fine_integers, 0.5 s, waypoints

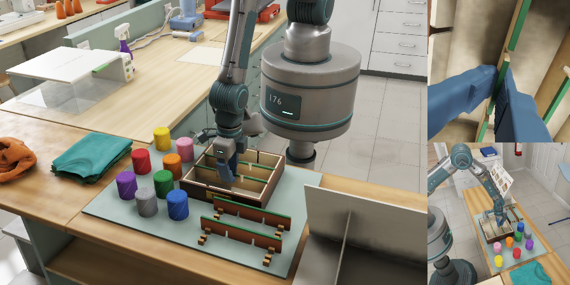R 544 106 47, 0 0 -100, -94 -34 0, 4. Base. Camera 1172 685 703, -59 -60 -53, -70 72 -4
54406,10627,4662,25665,-18077,-11,364,0,0,0

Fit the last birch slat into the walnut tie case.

54176,10566,4333,25656,-18075,-14,0,27,-12,4
